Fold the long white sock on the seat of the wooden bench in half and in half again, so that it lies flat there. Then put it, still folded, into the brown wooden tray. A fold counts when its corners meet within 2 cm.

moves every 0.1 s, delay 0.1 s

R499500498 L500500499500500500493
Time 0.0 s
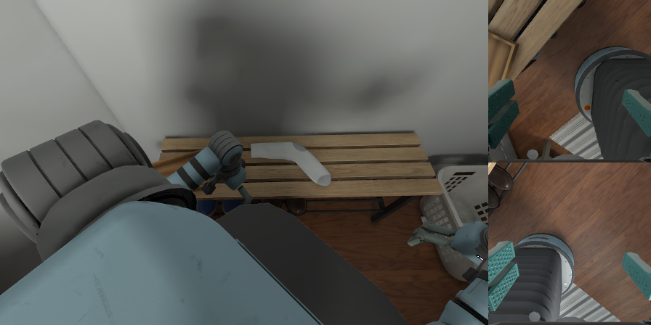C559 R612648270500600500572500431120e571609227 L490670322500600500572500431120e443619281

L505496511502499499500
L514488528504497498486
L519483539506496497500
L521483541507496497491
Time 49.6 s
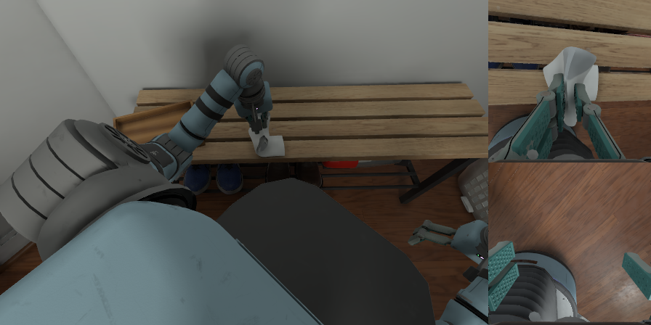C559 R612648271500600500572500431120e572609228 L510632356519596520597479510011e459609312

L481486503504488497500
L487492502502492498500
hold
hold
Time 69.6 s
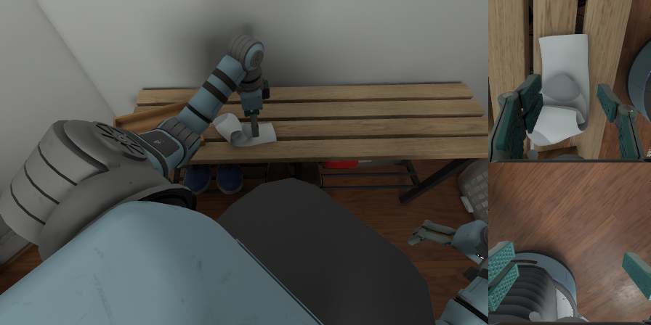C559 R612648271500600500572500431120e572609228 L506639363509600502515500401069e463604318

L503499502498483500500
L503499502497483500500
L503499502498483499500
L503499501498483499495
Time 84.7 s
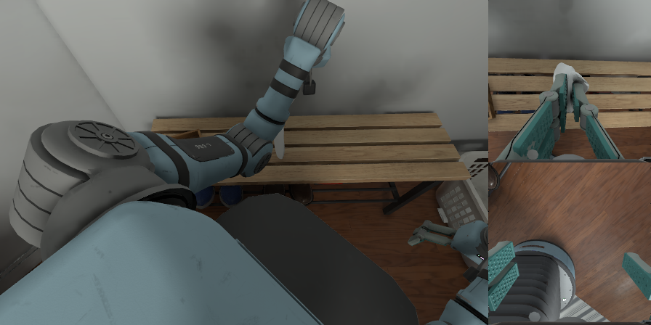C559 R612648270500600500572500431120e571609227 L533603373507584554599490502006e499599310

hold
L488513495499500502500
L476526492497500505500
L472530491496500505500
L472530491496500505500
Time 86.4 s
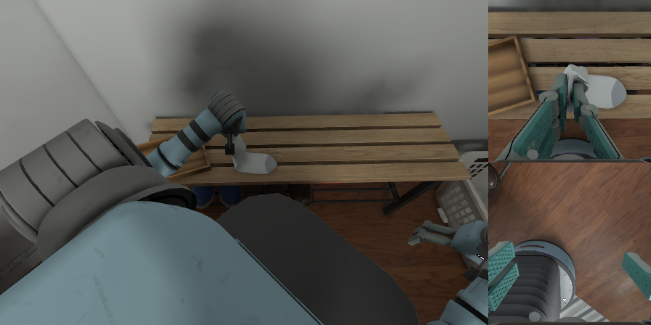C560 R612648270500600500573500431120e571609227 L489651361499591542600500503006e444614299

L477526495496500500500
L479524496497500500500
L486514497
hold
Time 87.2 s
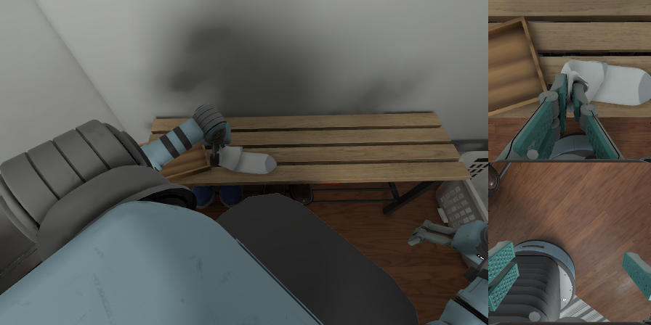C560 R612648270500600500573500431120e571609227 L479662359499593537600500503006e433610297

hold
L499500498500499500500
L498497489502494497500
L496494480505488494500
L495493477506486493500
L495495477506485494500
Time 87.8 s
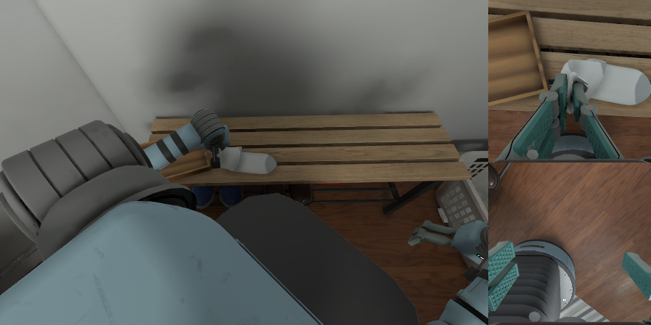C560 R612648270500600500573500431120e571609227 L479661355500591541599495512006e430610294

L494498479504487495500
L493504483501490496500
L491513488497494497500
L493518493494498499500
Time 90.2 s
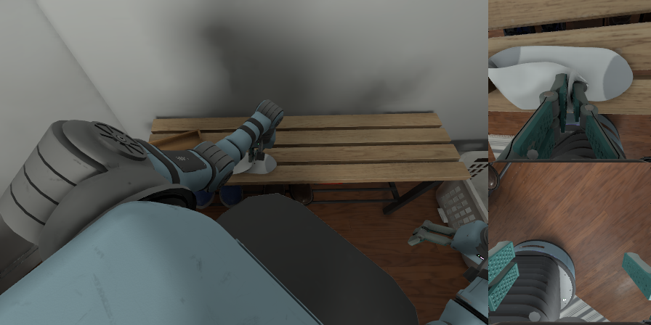C560 R612648270500600500572500431120e571609227 L507681360485599506599515495006e480610307

L508504500498500496500
L506506500499500497500
L505507499501500498500
L505508498502500498500
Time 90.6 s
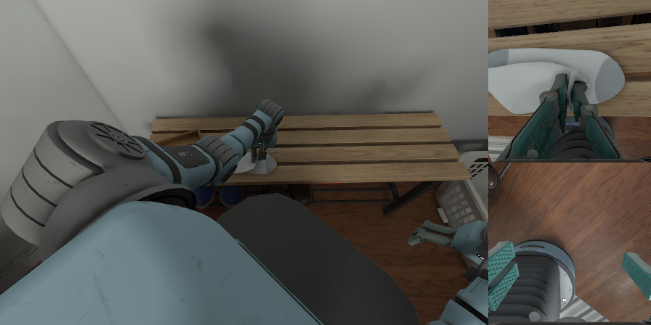C560 R612648270500600500572500431120e571609227 L510684361489599503599511495006e483607310

L507506497503500498524
L510502496503500499500
L512499496504500499540
L513498496504500499536
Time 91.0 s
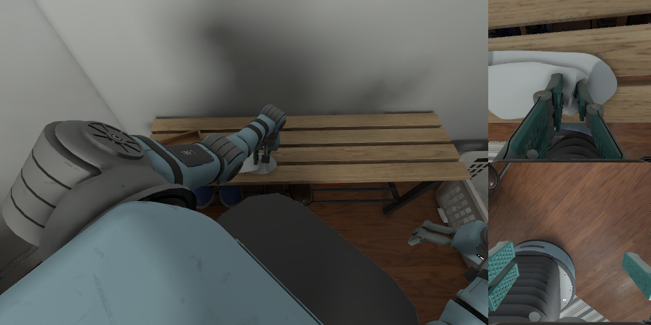C559 R612648270500600500572500431120e571609227 L514687361491599506599510495024e486606310

L510492496
L504482497499500500500
L499475498498500501500
L496473499498499501500
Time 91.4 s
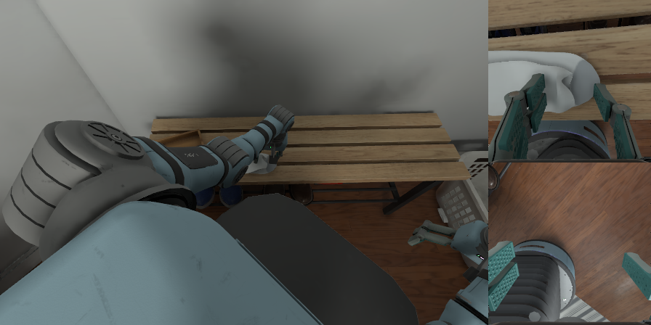C559 R612648270500600500572500431120e571609227 L519683360491599509599509496060e488607308

L490472499498497500500
L480469500499494499500
L471467500499492498500
L467466501499490497500
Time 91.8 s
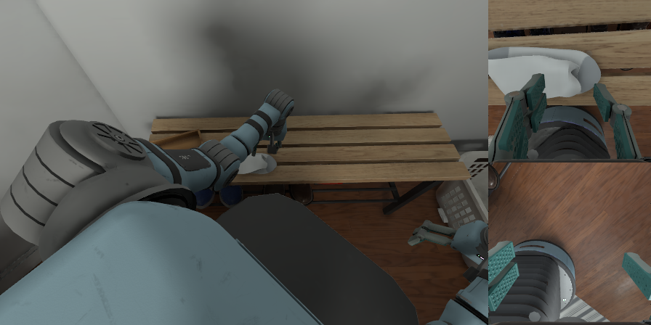C559 R612648270500600500572500431120e571609227 L515670361492599507600508500060e481610307

L468467501499490497500
L467466501499490498500
L467466501499490498500
L467466501500490498500
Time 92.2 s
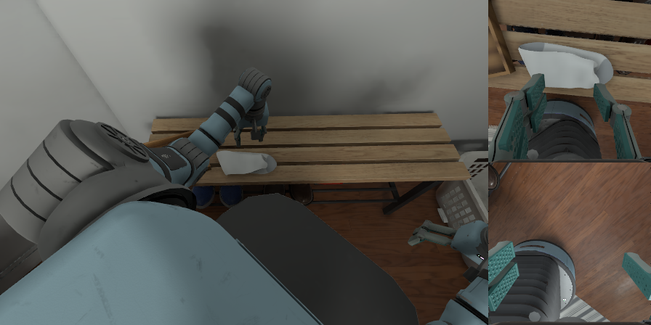C560 R612648270500600500572500431120e571609227 L500653361496600507599502516060e461609312

L466465501500490498500
L467465501499490497500
L474473500499492498500
L486488499
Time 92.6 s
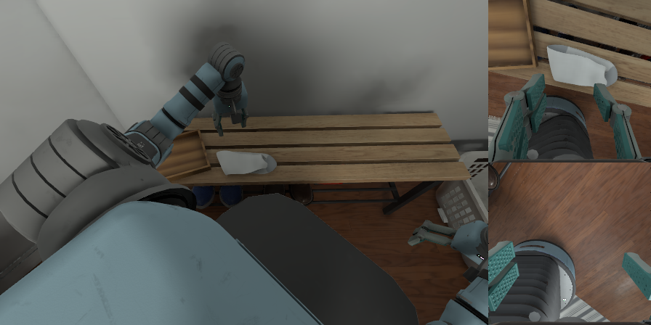C560 R612648270500600500572500431120e571609227 L487638362500600509595498530060e443600318

L495497499
hold
hold
hold
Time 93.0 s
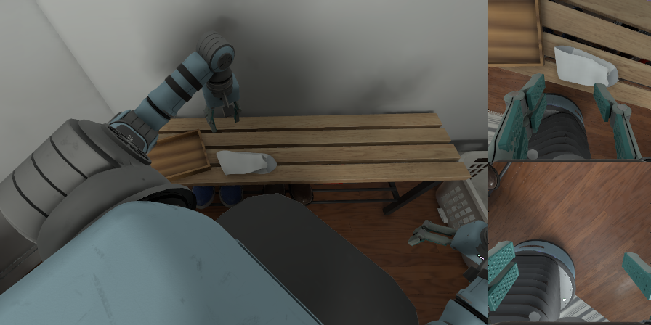C560 R612648270500600500572500431120e571609227 L485636362500600508595498532060e442599318

hold
L497500499
hold
hold
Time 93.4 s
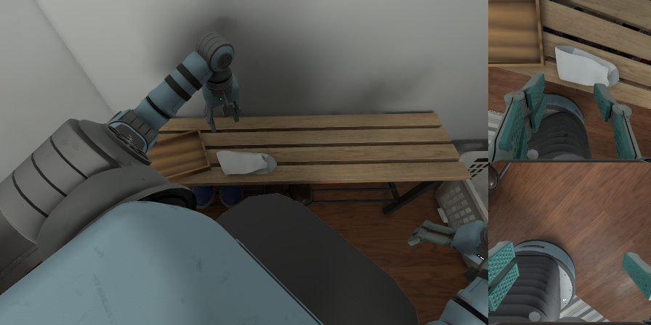C560 R612648270500600500572500431120e571609227 L485636362499600507595498532060e442599318

hold
R500502498 L499501498
R500506498e504501504 L499506498e510509501
R499513499e504508504 L499512499e510516501
R499519499e504515504 L498518499e510522501
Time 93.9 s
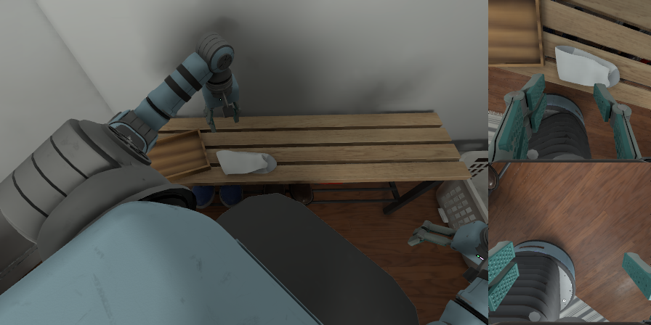C559 R612648270500600500572500431120e571608227 L485637362499600507595498532060e441598318

R499523499e504517504 L498523499e510525500
R499526498e503518503 L499526498e510527499
R500524498e503517503 L499524498e510526499
R500523499e504517504 L499523498e510525500
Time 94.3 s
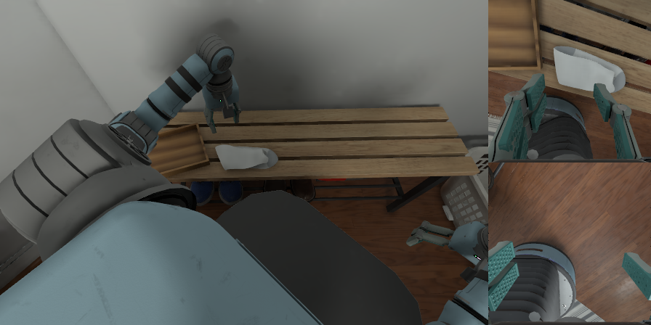C560 R612650270500600499572500431120e571608227 L485638362500600507595498532060e442598318

R499521499e504516504 L499521499e510524501
R499519499e504516504 L499519499e510523502
R499519498e504516504 L498519499e509523502
R499520498e504517504 L498520499e509523501
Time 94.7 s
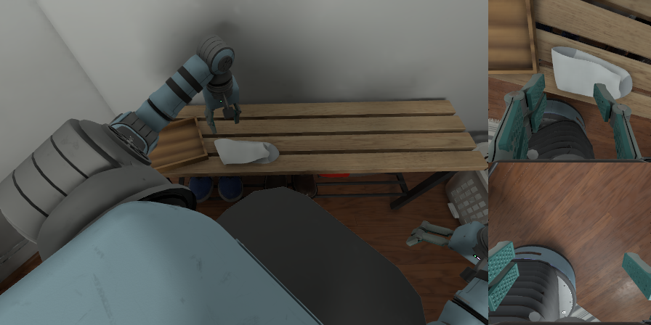C560 R612649270500600500572500431120e571608227 L485638362500600507595498532060e442599318

R500522499e504517503 L499522498e509524500
R500521499e504516504 L499520498e509524501
R499520499e504516504 L499519499e509523501
R499520499e503517503 L499520499e509523501
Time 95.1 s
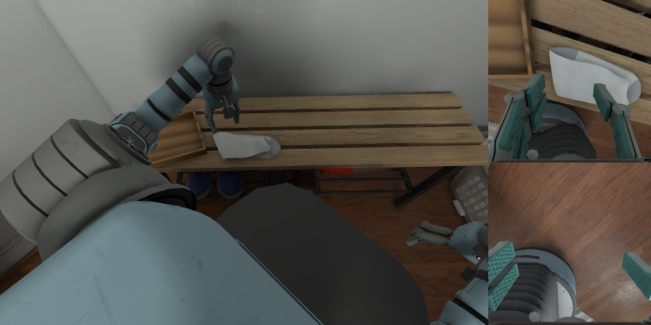C560 R612650270500600500572500431120e571608227 L485638362499600507595498532060e442599318

R499519499e504516504 L499519499e509522501
R500517499e504515504 L499517499e509522502
R500514499e505515504 L499513499e508520503
R500509498e504509504 L499508499e508514503
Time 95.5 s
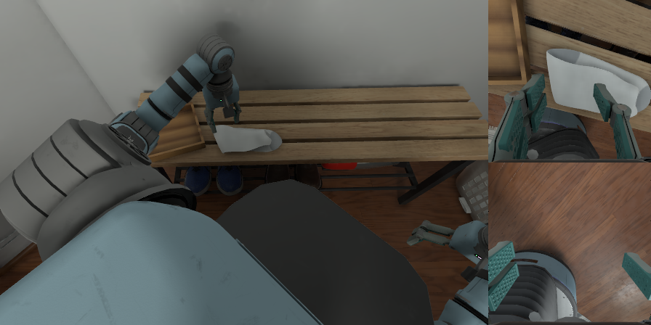C560 R612649271500600500573500431120e572608228 L485637362499600507595498532060e442598318

hold
hold
R499501499
hold
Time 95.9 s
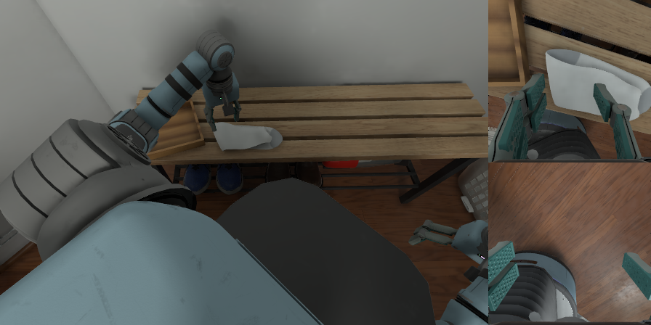C559 R613648271500600500572500431120e572609228 L485636363499600507595498532060e442599319

hold
L494511498497495499492
L489522498494491499490
L491524499495492500500
L495521499498496500500
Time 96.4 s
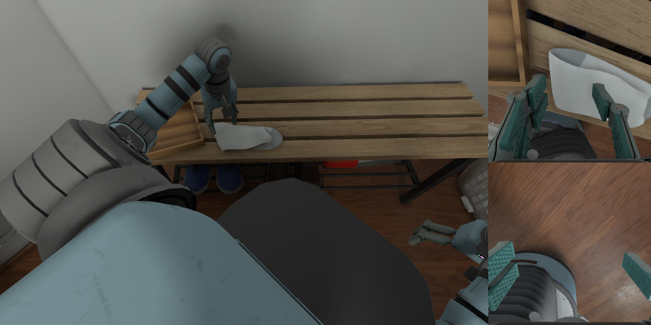C559 R612648271500600500573500431120e572609228 L483641362500600502592499538051e441599318

L498519498500499500500
L498518498
L499511499
hold
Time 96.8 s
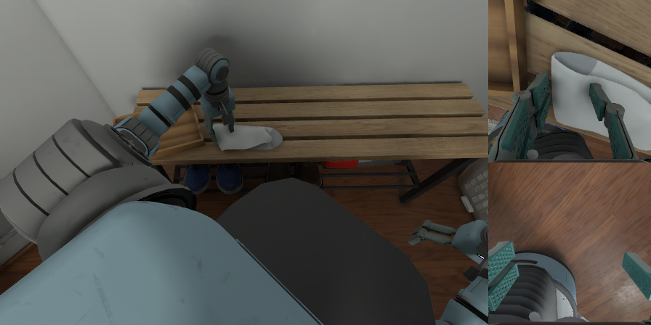C559 R612648271500600500573500431120e572609228 L482650362500600500591500541050e442602316

hold
L499502499500500500487
L499501499
hold
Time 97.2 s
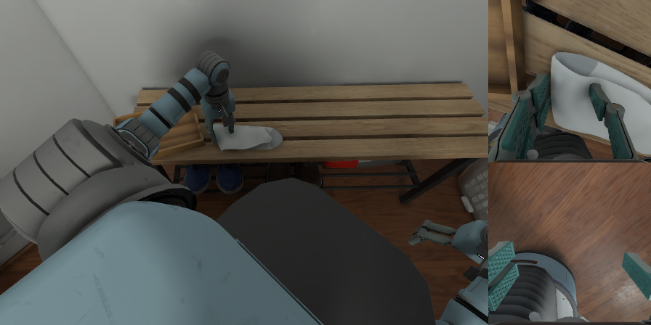C559 R612648271500600500572500431120e572609228 L482650363500600500591500541050e442602316

hold
L498501498500499500490
L498501498500500500490
L498501499500500501495
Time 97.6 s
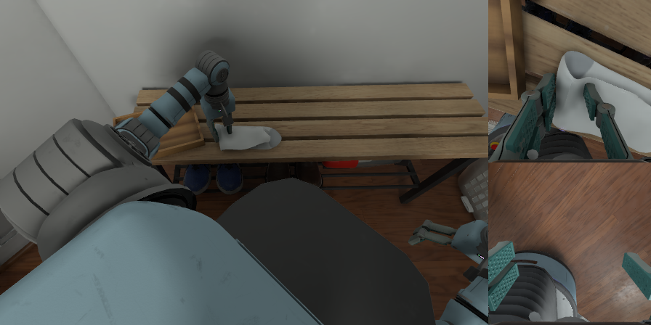C559 R612648271500600500572500431120e572609228 L482650363500600500591500542030e442602316

hold
L499501499500500500490
L499501499501500500490
L499501499501500500491
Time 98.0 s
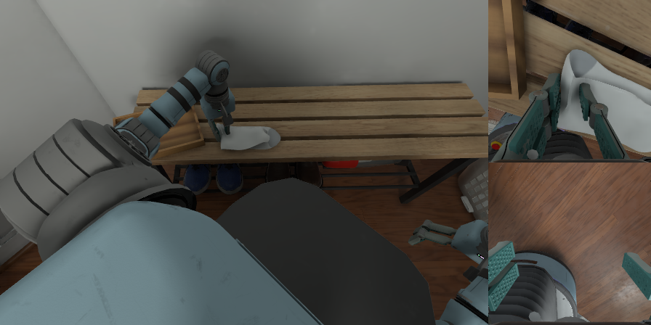C559 R612648271500600500573500431120e572609228 L482650363500600500591500542018e442602316

L499502498500500500492
L498502498500500499493
L498501499501500498494
L499498499502500498495
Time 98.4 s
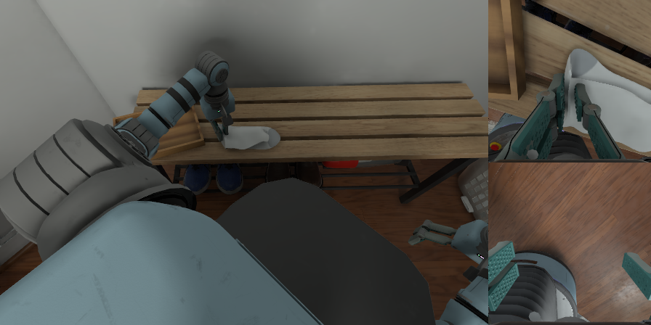C559 R612648271500600500573500431120e572609228 L482650362501600500591499542011e441602316

L504488499504502498495
L509478499507503498500
L512474499509504497500
L514473499509504497500
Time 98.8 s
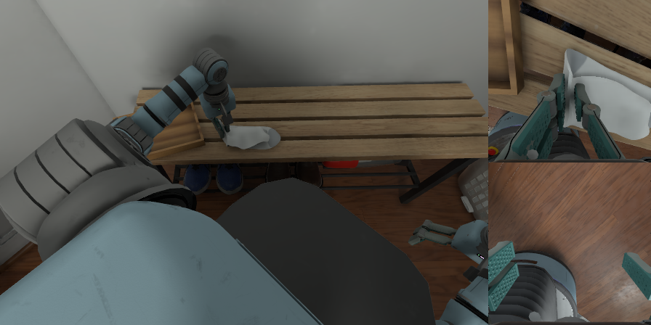C560 R612648271500600500572500431120e572609228 L484645362504600507592494539010e439600316

L517473500510505497500
L521474501511505498500
L524474501513506498500
L527474501514506498500
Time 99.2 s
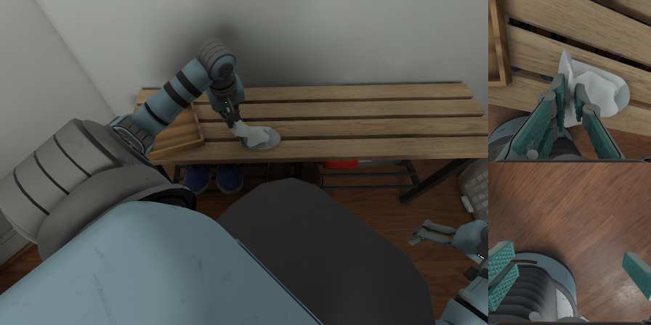C560 R613648271500600500572500431120e572609228 L492633363508597521594486532010e442601317

L528475502515506498500
L528475502515506499500
L529475502516506500500
L530476502516506500500
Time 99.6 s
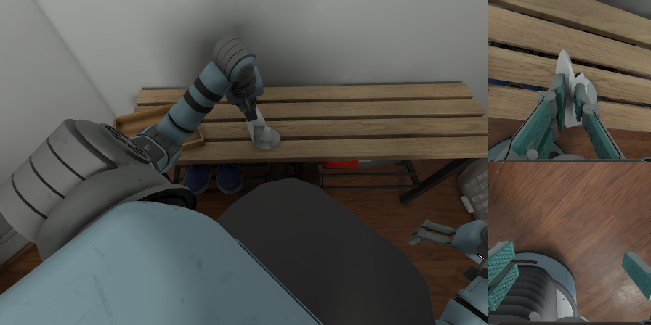C560 R612648271500600500572500431120e572609228 L504622364512591541596478519010e456607314

L531477502514506503500
L532479501512506506500
L534480501509507507500
L535481501506507508500
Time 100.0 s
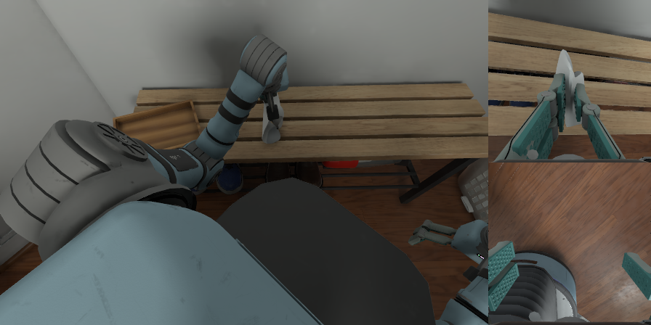C560 R612648271500600500572500431120e572609228 L518612365513582556598480506010e478611308

L535481501505507509500
L532482500504507508500
L520488499503505505500
hold
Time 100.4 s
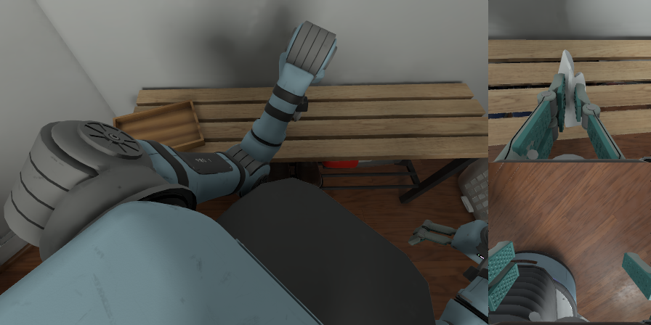C559 R612648271500600500572500431120e572609228 L532605367509580560600492496010e500605302

L501499498
hold
hold
hold
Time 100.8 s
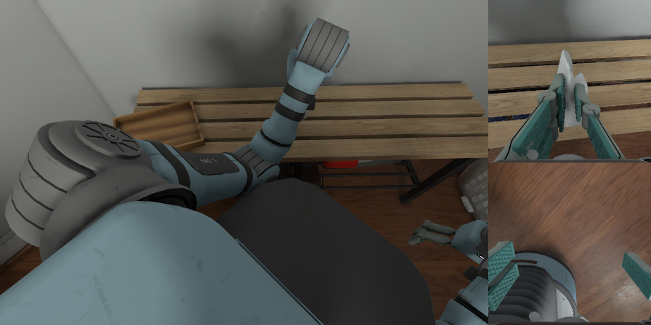C560 R612648271500600500572500431120e572609228 L535603366509579561600494494010e503604301

L499500499
hold
hold
hold
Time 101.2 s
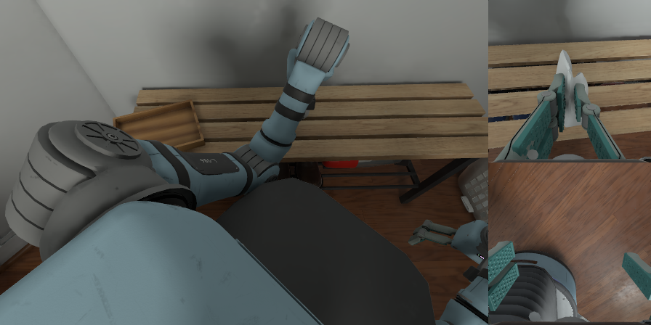C559 R612648271500600500572500431120e572609228 L535603366509579561600494494010e503604301

hold
hold
hold
hold
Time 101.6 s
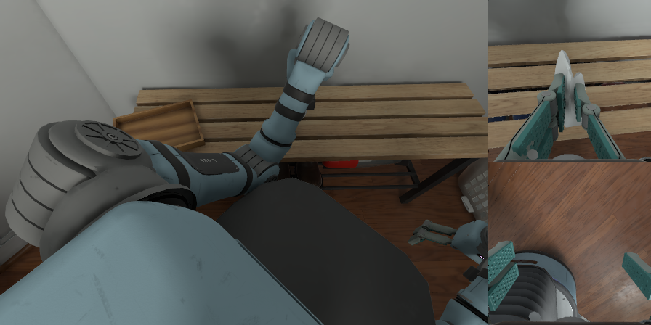C559 R612648271500600500572500431120e572609228 L535603366509579561600494494010e502604301

hold
hold
hold
hold
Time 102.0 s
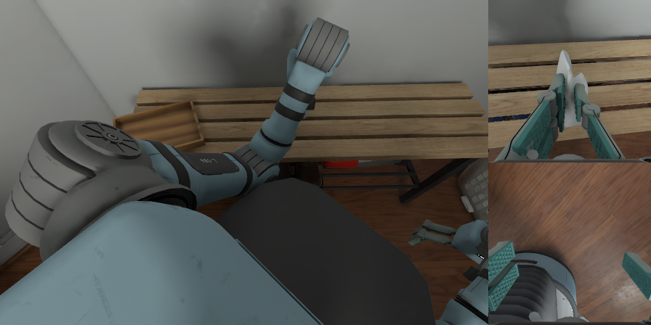C559 R612648271500600500572500431120e572609228 L535603366509579561600494494010e502604301

hold
hold
hold
hold
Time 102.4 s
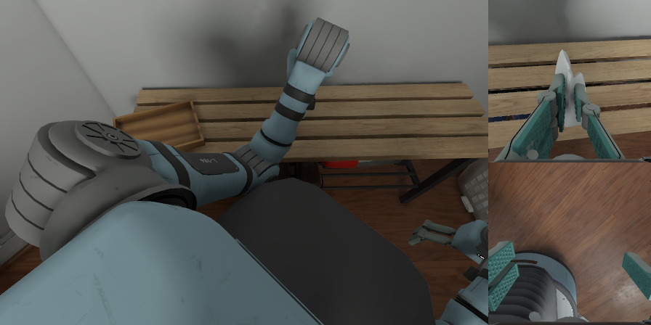C559 R612648271500600500572500431120e572609228 L535603366509579561600494494010e502604301

hold
hold
hold
hold
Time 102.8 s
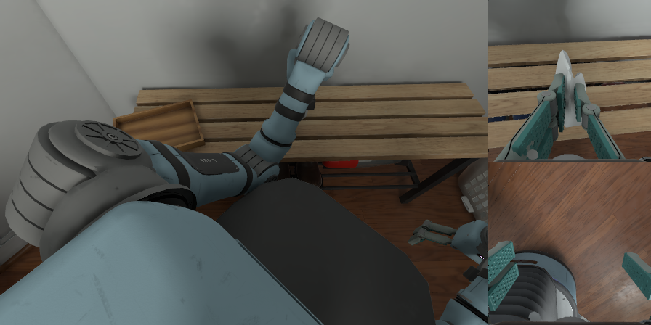C559 R612648271500600500572500431120e572609228 L535603366509579561600494494010e502604301

hold
hold
hold
hold
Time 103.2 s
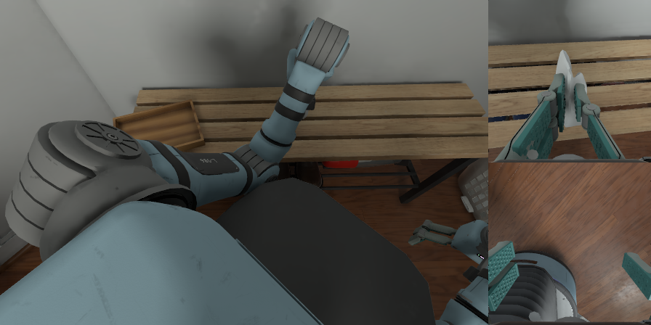C559 R612648271500600500572500431120e572609228 L535603366509579561600494494010e502604301

hold
hold
hold
L491509498497500499500
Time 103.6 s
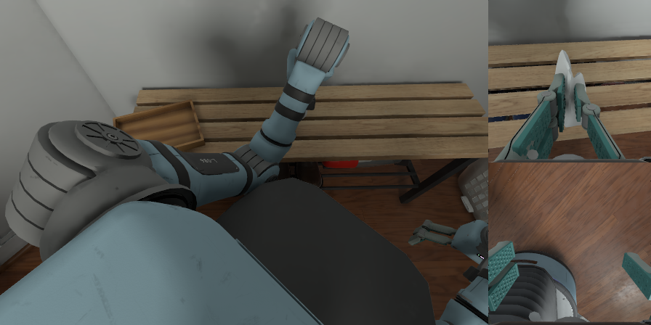C559 R612648271500600500572500431120e572609228 L535603366509579561600494494010e502604301

L482519498494500497500
L478523498493500496500
L478522498492499496500
L477523498491499496500
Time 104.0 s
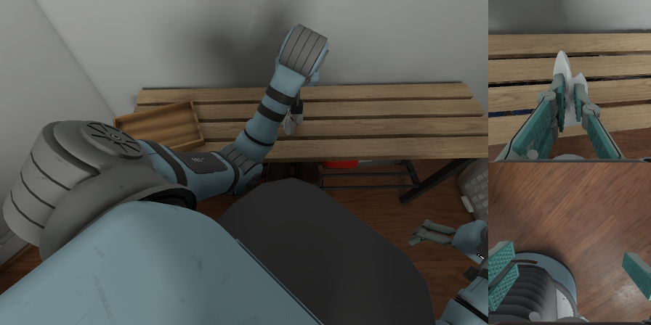C560 R612648271500600500573500431120e572609228 L529610366512582555599489495010e493607304

L475524500491498497500
L472526502488496498500
L469528503484494500500
L468528504483492501500
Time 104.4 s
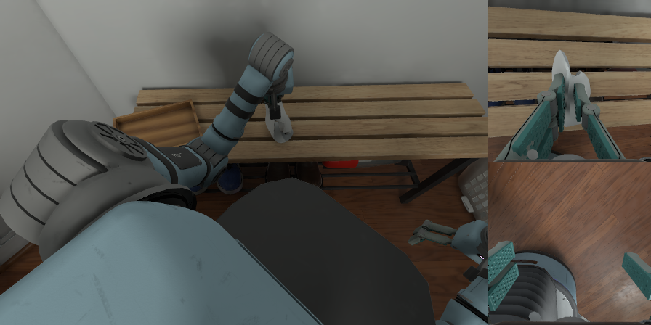C559 R612648271500600500572500431120e572609228 L518620366513589544599485501010e475609311

L468527504485492502500
L469526504486492502500
L470525504487491502500
L470524504488491503500
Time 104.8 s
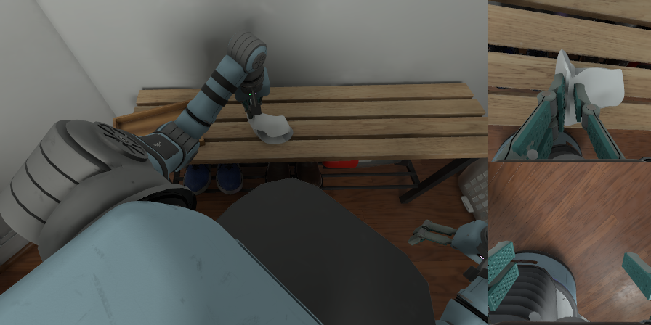C559 R612648271500600500573500431120e572609228 L505633368507597522598489516010e461605317

L471523503490492503500
L472521503491493503500
L474520503491493503500
L483512501
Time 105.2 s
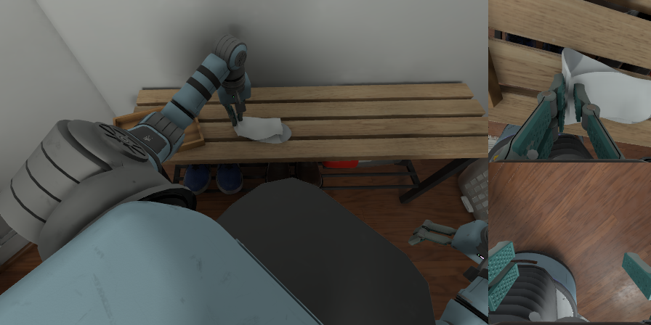C559 R612648271500600500573500431120e572609228 L492643370502600505596497528009e454601320

L494503499
hold
L500500499500499501500
hold
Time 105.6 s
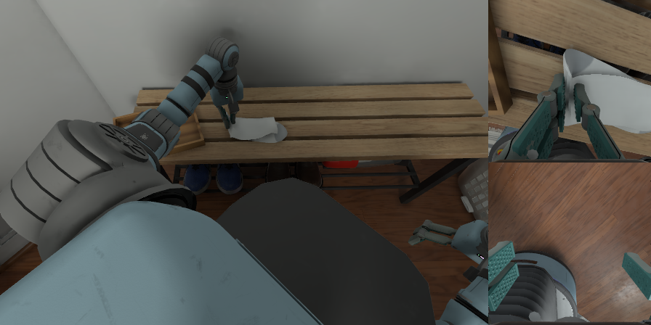C559 R612648271500600500572500431120e572609228 L488647371500600501595500532009e453601321

hold
hold
L499500498
L500498498502500503500
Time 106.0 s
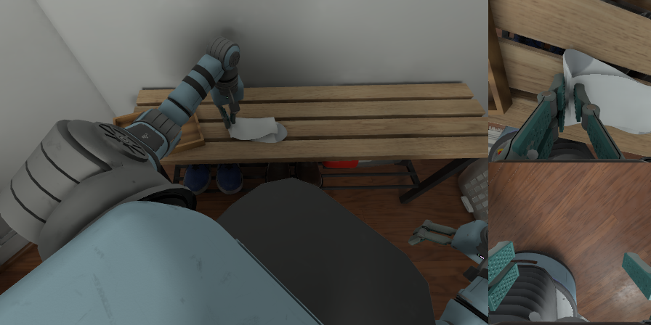C559 R612648271500600500572500431120e572609228 L488647371500600500595500532009e453601321

L503495497507500507500
L505493496511500510500
L505493496511500511500
L505493497510500512500
